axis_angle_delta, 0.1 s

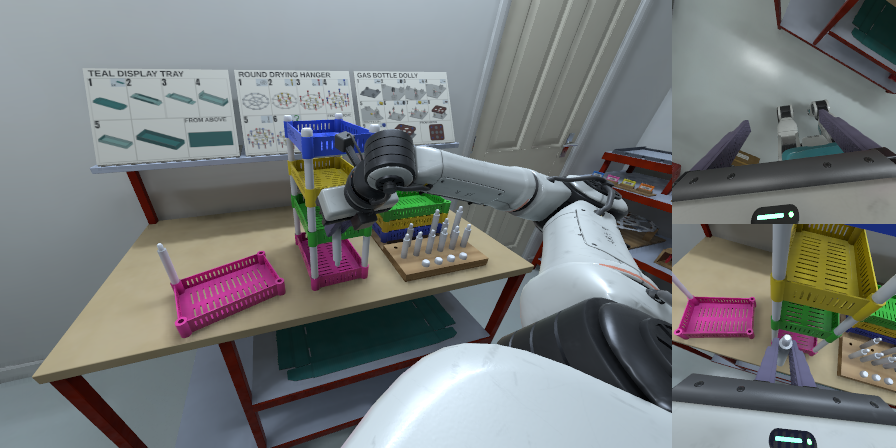R 424 -430 248, 59 -30 -75, -45 -89 1, 18. L 281 117 232, 0 0 -100, 0 -100 0, 128. Base. Head -51 30. Camera 127 -70 528, 55 -67 -50, -77 -63 0

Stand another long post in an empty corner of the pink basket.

right position: 3.6 4.0 -0.2; rotation: 0.63 -0.77 0.00 0.5; gripper: 0.0
left position: 0.0 0.0 0.0; rotation: -0.76 0.65 -0.02 0.1
base: 0.0 0.0 0.0
